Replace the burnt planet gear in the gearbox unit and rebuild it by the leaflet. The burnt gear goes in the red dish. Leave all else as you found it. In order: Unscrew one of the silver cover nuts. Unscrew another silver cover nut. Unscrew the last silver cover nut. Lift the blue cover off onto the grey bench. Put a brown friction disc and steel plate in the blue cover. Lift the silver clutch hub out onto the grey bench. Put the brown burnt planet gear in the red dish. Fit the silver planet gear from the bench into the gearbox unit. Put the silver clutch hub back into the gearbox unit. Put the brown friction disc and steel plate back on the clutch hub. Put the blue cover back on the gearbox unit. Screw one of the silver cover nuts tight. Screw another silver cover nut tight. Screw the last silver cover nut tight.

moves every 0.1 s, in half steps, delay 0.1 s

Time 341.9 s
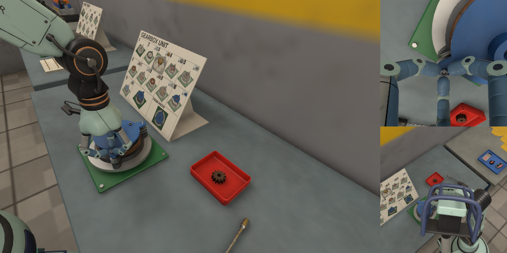C539 R452595337501600500565500576014t500485632i513507633m487507633e404477290

R500502500500386500500
R500500500500386500500
R500500500500386500500
R500500500500384500500
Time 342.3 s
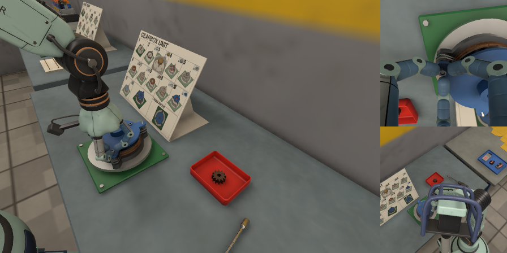C539 R452595338500600500485500599014t500485632i513507633m487507633e404477290

R500500500500388500500
R502500500500386500500
R502500500500384500500
R500500500500392500500
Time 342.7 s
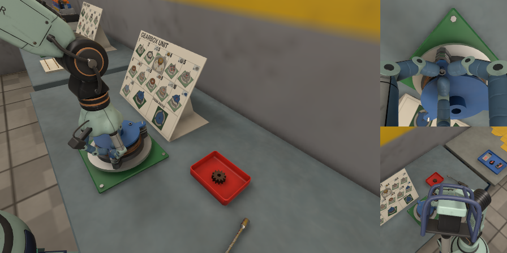C539 R452595338500600501415499553014t500485632i513507633m487507633e404477290

R498500500500434500500
hold
hold
R500500500500500500500
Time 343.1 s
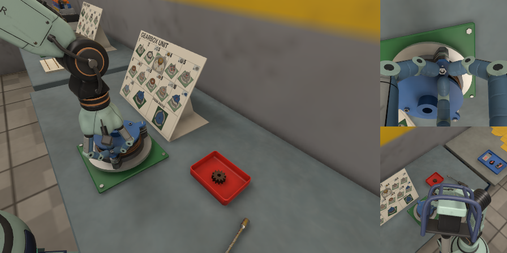C539 R452595338499600500400499504014t500485632i513507633m487507633e404477291

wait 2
R502500500500502500500t500504501i495498500m504498500
R504500499500506500500
R502500500500516500500t500505500m504498500
R500500500500530500500t500505500i495497500m504497500
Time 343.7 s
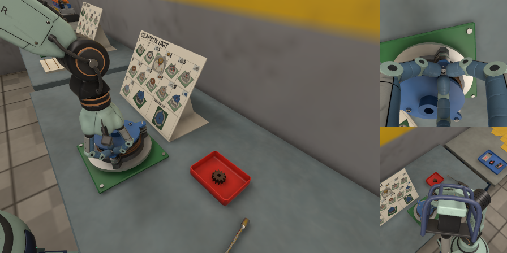C539 R453595338499600500400499508007t500488633i510506633m490506633e405477291

R500500500500564500500t500500499i499500500m504497500
R500500500498596500500m502499500
R500502500498612500500t500502498i496498497m503498497
R500502498500612500500t500504498i495497496m505497496
